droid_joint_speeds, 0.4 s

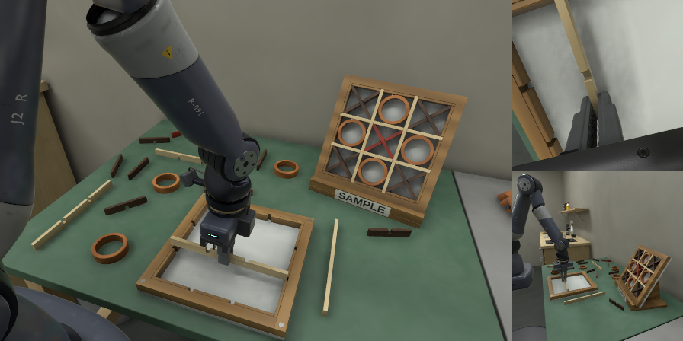R joints 27 36 113 5 32 -122, 359 -140 44, -1 5 -100, 100 1 -1, 6. Torso joints 525. Base. Camera -3 -308 506, 78 25 -57, 32 -95 2

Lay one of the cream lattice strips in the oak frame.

[-0.03, 0.05, 0.03, -0.15, -0.13, 0.16, 1.00, 0.000, 0.000, 0.000, 0.000]
